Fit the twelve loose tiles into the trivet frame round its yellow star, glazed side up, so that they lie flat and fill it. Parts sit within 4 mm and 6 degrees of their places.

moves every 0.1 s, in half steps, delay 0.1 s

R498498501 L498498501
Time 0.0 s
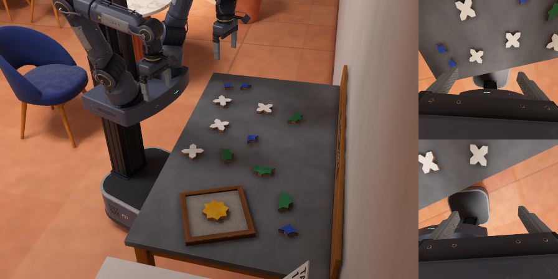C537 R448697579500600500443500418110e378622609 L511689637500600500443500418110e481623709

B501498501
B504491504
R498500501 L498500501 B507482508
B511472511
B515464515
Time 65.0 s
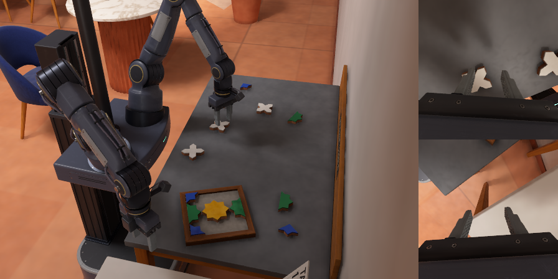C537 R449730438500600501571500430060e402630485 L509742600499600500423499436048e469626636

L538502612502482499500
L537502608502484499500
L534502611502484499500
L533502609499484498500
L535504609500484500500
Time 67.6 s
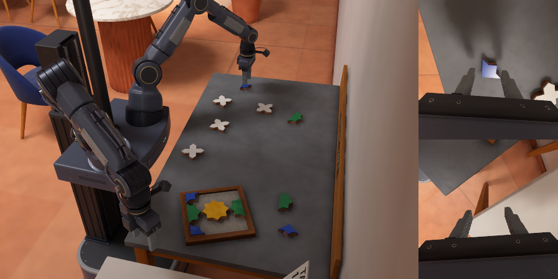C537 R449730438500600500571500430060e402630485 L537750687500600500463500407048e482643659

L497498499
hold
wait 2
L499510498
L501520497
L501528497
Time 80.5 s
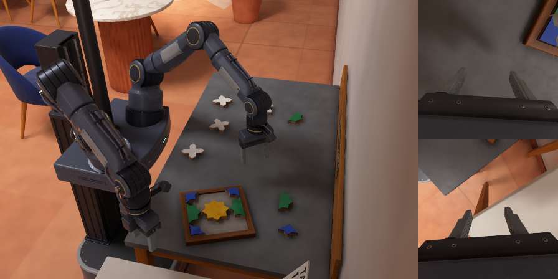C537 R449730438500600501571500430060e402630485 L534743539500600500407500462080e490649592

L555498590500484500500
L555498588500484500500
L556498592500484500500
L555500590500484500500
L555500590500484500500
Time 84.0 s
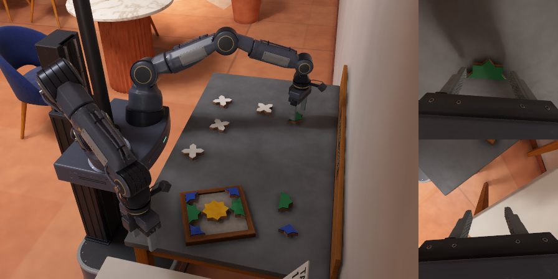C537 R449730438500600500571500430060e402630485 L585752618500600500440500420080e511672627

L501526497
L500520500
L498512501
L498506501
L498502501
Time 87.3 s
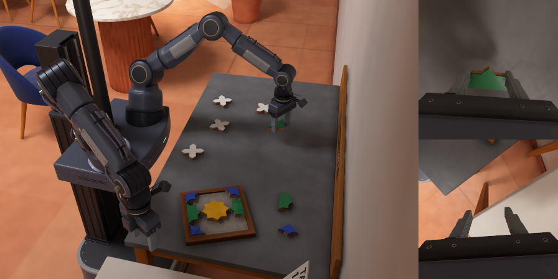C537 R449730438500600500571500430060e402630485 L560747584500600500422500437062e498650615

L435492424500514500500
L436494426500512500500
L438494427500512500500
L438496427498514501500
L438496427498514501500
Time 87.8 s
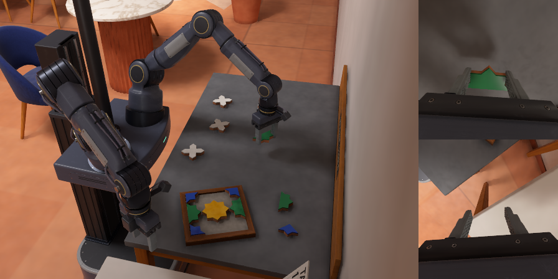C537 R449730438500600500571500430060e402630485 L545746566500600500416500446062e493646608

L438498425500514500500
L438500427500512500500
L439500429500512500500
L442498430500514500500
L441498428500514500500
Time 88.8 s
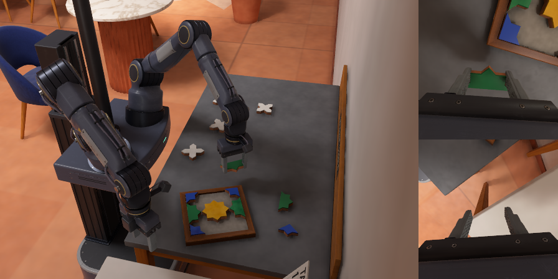C537 R449730438500600500571500430060e402630485 L511746524500600500405500470062e481647583

L447502439498514501500
L454502445500512500500
L459502454500512500500
L466502461499512498500
L473502469497510499500
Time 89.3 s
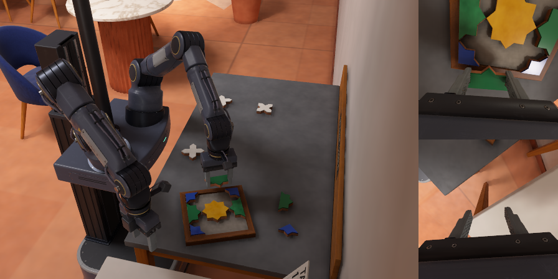C537 R449730438500600500571500430060e402630485 L499747509499600500402500482062e476652573

L478502476498508501500
L485504484
L491504493500502500500
L496510500
L498514501
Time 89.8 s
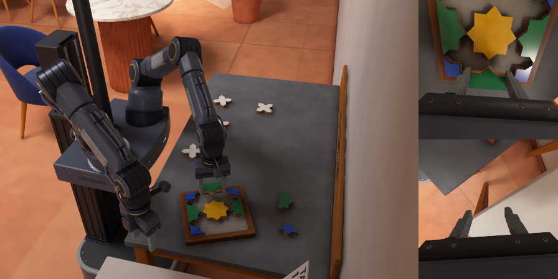C537 R449730438500600500571500430060e402630485 L495749503500600500401500487062e475654570

L499514503
L499508503
hold
hold
hold
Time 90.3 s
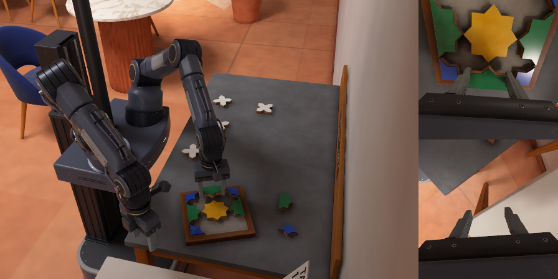C537 R449730438500600500571500430060e402630485 L495751503500600500401500487062e475655569

hold
hold
L500498504
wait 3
L500500500
L500504500499500498500
L500506500
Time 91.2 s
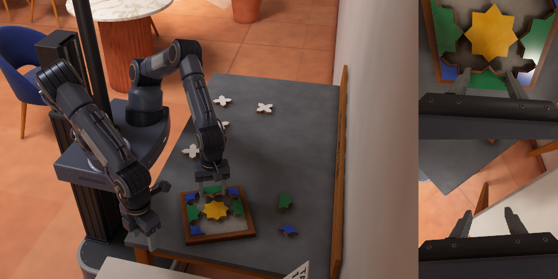C537 R449730438500600500571500430060e402630485 L495752503500600500401500487062e476655570

L500506500
L501506502
L499508503
L499504503
hold
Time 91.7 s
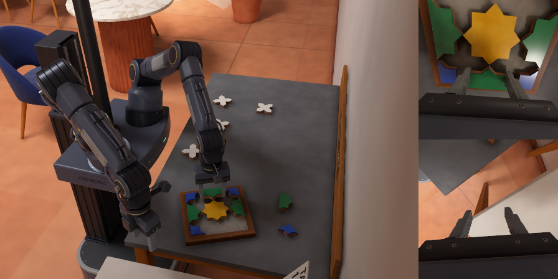C537 R449730438500600500571500430060e402630485 L495754503500600500401500487062e476656569

hold
L499498503
L498500501
L498504501
L498506501
L499504503
L499502503
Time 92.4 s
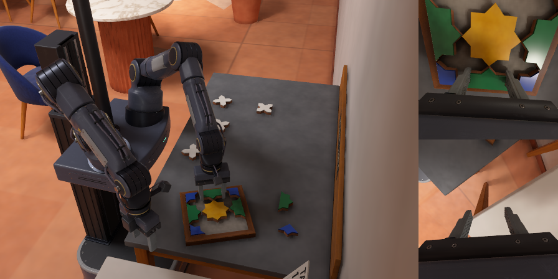C537 R449730438500600500571500430060e402630485 L495755503500600500401500487062e476657568

hold
L499500503
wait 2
L499500503
hold
L499500503
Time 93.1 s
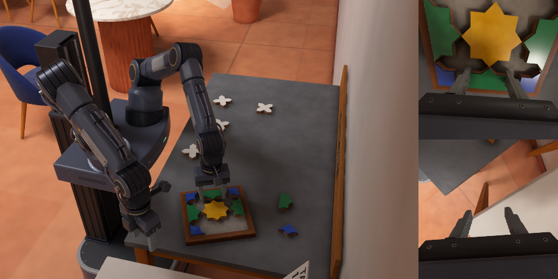C537 R449730438500600500571500430060e402630485 L495756503500600500401500487062e476657568

L499500503499502498500
hold
L499498503500500500500
hold
hold
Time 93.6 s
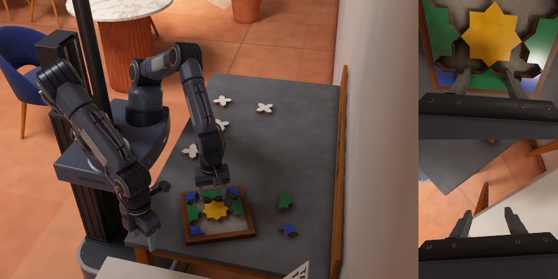C537 R449730438500600500571500430060e402630485 L495756503501600500401501487062e476657568

hold
L500498500
hold
hold
L499498503
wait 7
L499498503500500500515
L499498503500500500511
hold
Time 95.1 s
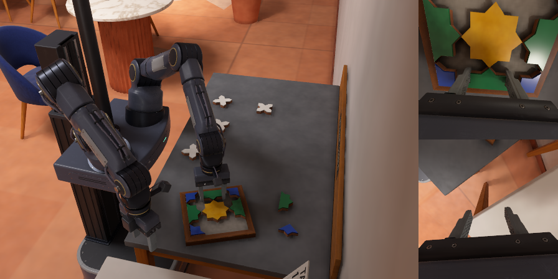C537 R449730438500600500571500430060e402630485 L495756503501600500401501487062e476657568

hold
hold
hold
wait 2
L499490503
L500480504
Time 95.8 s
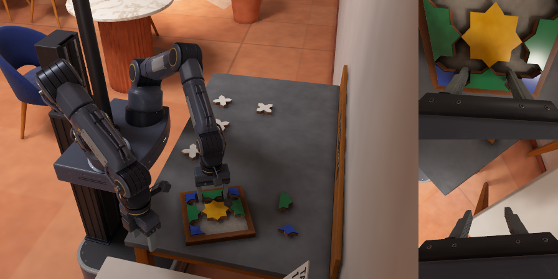C537 R449730438500600501571500430060e402630485 L495756503501600500401501487073e476657568

L500468504
L500460504500500500503
L498466505
L498480511501498502500
L500486522501496502500
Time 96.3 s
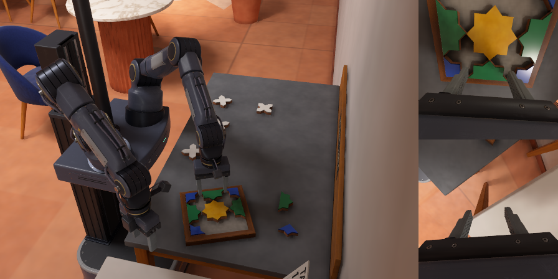C537 R449730438500600501571500430060e402630485 L495748504500600500401500487074e475653571

L501488532500494500500
L503490542500492500500
L505492552500488500500
L504492562498488501500
L504492573500488500500
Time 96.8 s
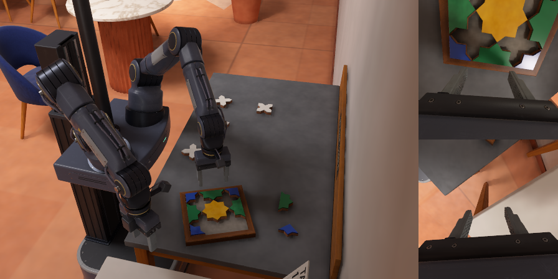C537 R449730438500600501571500430060e402630485 L496746514500600500402500479076e475648577

L507492585500488500500
L509492593500488500500
L507492598500488500500
L507494604500486500500
L507494602500488500500
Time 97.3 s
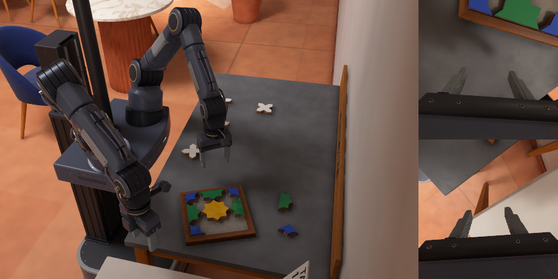C537 R449730438500600501571500430060e402630485 L498744537500600499405500469076e475637592

L509496603500488500500
L508496600502488499500
L508496602503488501500
L507496602501488502500
L507498602500488500500
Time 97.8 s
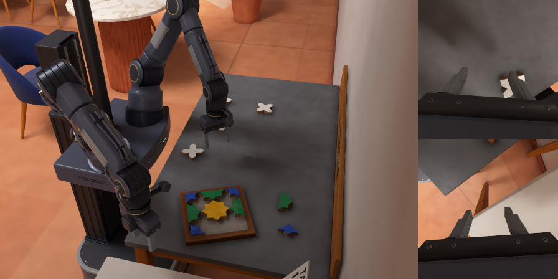C537 R449730438500600501571500430060e402630485 L500744566500600499410500457076e473628613

L507500604500486500500
L508500602500488500500
L509500603502488499500
L508500602502488499500
L507502604500486500500
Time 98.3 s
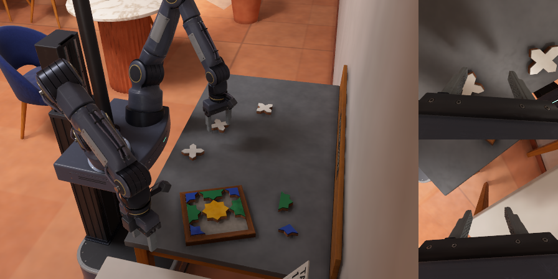C537 R449730438500600501571500430060e402630485 L503744593500600499415500447076e468625630

L508502606500486500500
L508502602500488500500
L508500600500488500500
L506502600503488501500
L508502600502488499500
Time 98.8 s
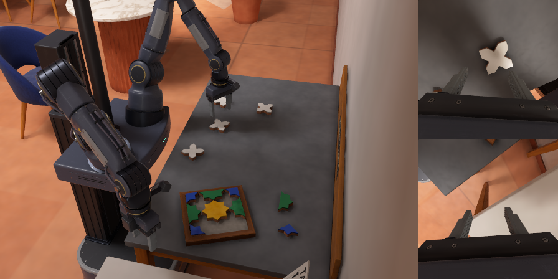C537 R449730438500600501571500430060e402630485 L505744618500600499422499438076e463624641

L508502600500488500500
L506504596500488500500
L505506588502488499500
L504506580502488499500
L504504567500488500500
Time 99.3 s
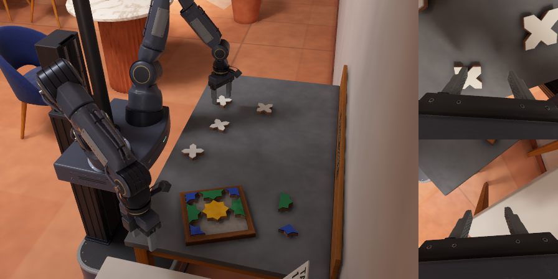C537 R449730438500600500571500430060e402630485 L507746642500600499429500430076e460625648

L504504556500488500500
L504506544502490499500
L502506533502494499500
L500506523500496500500
L499506515500496500500
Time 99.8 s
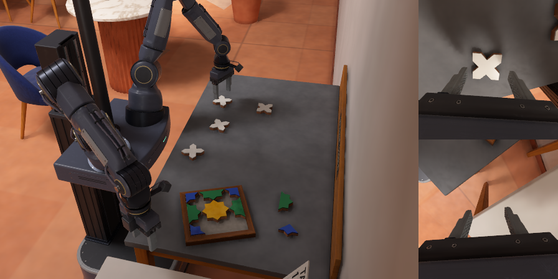C537 R449730438500600500571500430060e402630485 L508747655500600500435500424076e461626650

L498510507
L499514503
L498514501
L497510499
L497504499
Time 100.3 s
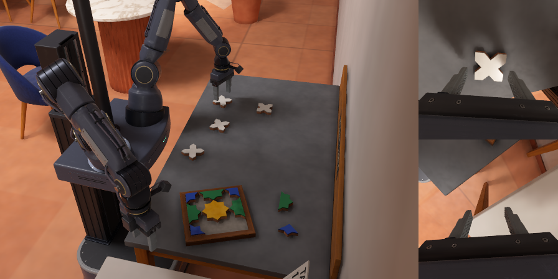C537 R449730438500600500571500430060e402630485 L508750656500600500436500423076e464627651

L498500501
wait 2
L500508500
L499516498
L497524497
L497526497
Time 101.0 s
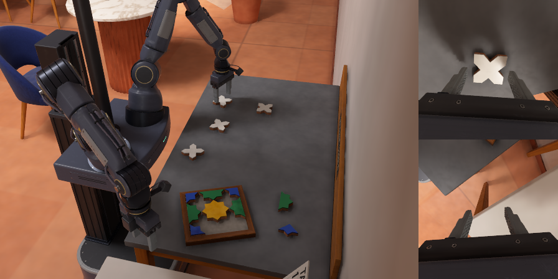C537 R449730438500600500571500430060e402630485 L508754655500600500436500423076e467629651

L497522499
L500516500
L500510500
L498506501
hold
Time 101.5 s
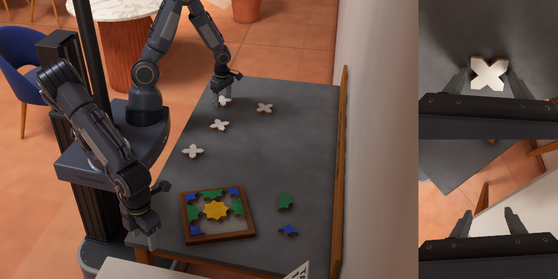C537 R449730438500600500571500430060e402630485 L508758655500600500436500423076e471631651

hold
L500498500500502500468
hold
L500500500500500500500
L498500501
hold
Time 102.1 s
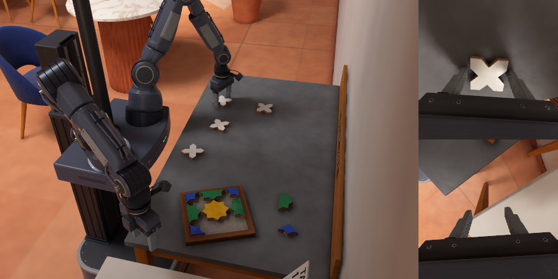C537 R449730438500600500571500430060e402630485 L508758655500600500436500424076e471631651

hold
hold
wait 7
L498496501
L498494501
L498490501
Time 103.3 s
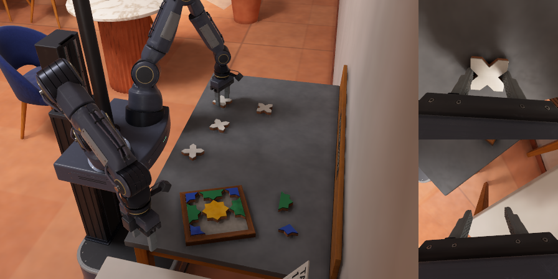C537 R449730438500600500571500430060e402630485 L508758655500600500436500423055e471630651

L498490501
hold
hold
L500498500
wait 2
L498492501
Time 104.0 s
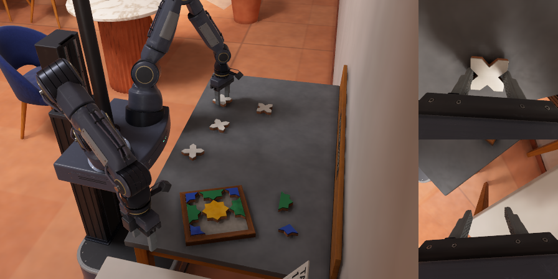C537 R449730438500600500571500430060e402630485 L508757655500600500436500423055e470630650

L498486501
L498476501
L498472501
L499476496
L496484491
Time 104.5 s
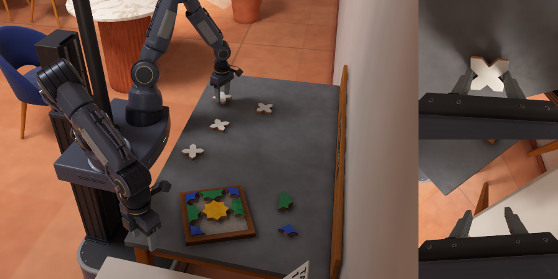C537 R449730438500600500571500430060e402630485 L508752655500600500436500423055e466628650

L496488482
L493490477
L493490464
L491490452
L489490442
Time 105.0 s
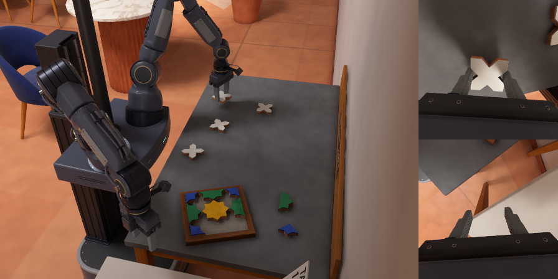C537 R449730438500600500571500430060e402630485 L507749648500600500436500423055e462626648

L488490434e496492478
L488492423
L487492415500498500500
L485492409
L483490404
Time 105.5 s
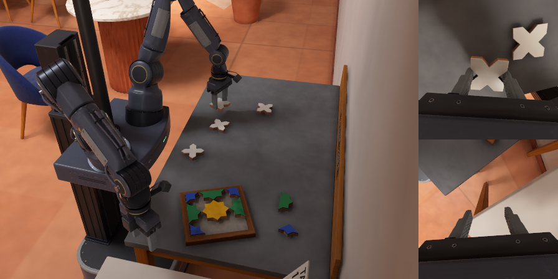C537 R449730438500600500571500430060e402630485 L504747630500600500436500423055e462624643

L482492402
L482494402
L483496404
L485494403498498501500
L484494401
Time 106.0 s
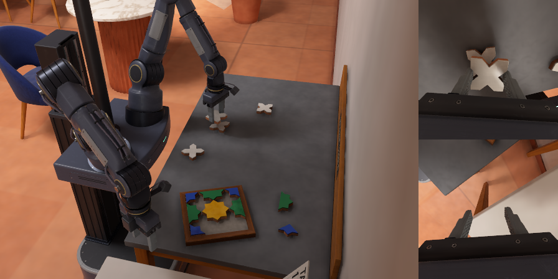C537 R449730438500600500571500430060e402630485 L500745602500600501437501423055e465623630

L483494399
L483496399
L484496401
L484496401
L485498405
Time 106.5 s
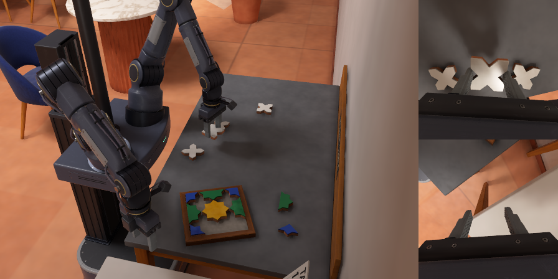C537 R449730438500600500571500430060e402630485 L496744575500600500437500422055e468625613

L484498406
L485498405
L485498403497498499500
L485500403
L483500404
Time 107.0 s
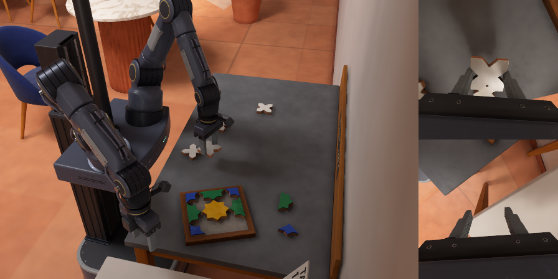C537 R449730438500600500571500430060e402630485 L492744551500600500438500422055e468629599

L485500403500500500500
L485500405
L485500403
L484500408
L486500413
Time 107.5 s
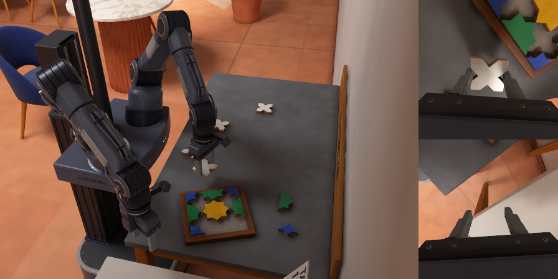C537 R449730438500600500571500430060e402630485 L489745525500600500438500421055e466637582

L487502421
L488502430498498501500
L491502442
L492502452
L494504462
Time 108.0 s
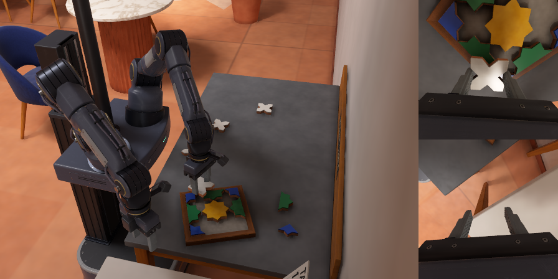C537 R449730438500600500571500430060e402630485 L486746504499600500439500421055e465648569

L495504470
L497504480
L496504489
L497510497
L498514501
